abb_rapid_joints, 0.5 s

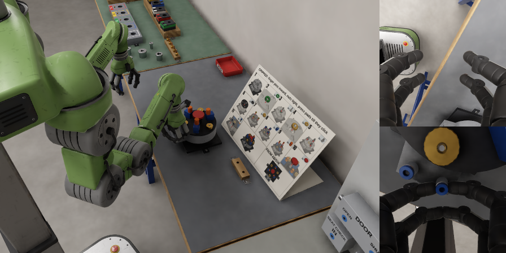R joints -29 -7 59 51 135 128 -115, 465 18 63, 0 0 -100, 16 -99 0, 9, tips 18 -13 131, 18 12 131, -18 5 130, -18 -6 130. L joints 20 -18 71 59 122 145 -74, 460 335 124, 0 0 -100, 100 7 0, 52, tips 19 34 146, 18 -34 147, -18 -33 146, -18 34 147. Torso joints 805. Base. Camera -75 -721 1012, 46 55 -70, 76 -65 -1
T_ROB_R: MoveAbsJ [-29.3,-7.2,58.6,50.6,134.6,127.6,-115.3], vmax, fine, tool0;
T_ROB_R: g_MoveTo 9.0;
T_ROB_R: Set_thumb [17.9,-12.7,131.2];
T_ROB_R: Set_index [18.4,12.4,131.2];
T_ROB_R: Set_middle [-18.4,5.3,130.4];
T_ROB_R: Set_ring [-18.4,-6.0,130.3];
T_ROB_L: MoveAbsJ [20.0,-18.2,70.9,58.9,122.4,144.9,-73.6], vmax, fine, tool0;
T_ROB_L: g_MoveTo 52.0;
T_ROB_L: Set_thumb [18.5,34.1,146.1];
T_ROB_L: Set_index [18.4,-33.9,146.6];
T_ROB_L: Set_middle [-18.4,-33.1,146.2];
T_ROB_L: Set_ring [-18.4,33.6,146.6];
Set_torso [805.1];
Set_base [0.0,0.0,0.0];

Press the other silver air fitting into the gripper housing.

T_ROB_R: MoveAbsJ [-29.2,-7.3,58.8,50.8,134.5,127.7,-115.4], vmax, fine, tool0;
T_ROB_R: g_MoveTo 14.8;
T_ROB_R: Set_thumb [17.8,-16.1,131.5];
T_ROB_R: Set_index [18.4,14.7,130.8];
T_ROB_R: Set_middle [-18.4,7.4,130.5];
T_ROB_R: Set_ring [-18.4,-8.2,130.5];
T_ROB_L: MoveAbsJ [20.0,-18.0,70.7,58.8,122.5,144.8,-73.5], vmax, fine, tool0;
T_ROB_L: g_MoveTo 52.3;
T_ROB_L: Set_index [18.4,-34.0,146.4];
T_ROB_L: Set_middle [-18.4,-33.0,146.1];
T_ROB_L: Set_ring [-18.4,33.4,146.5];
Set_base [-0.1,-0.1,0.0];
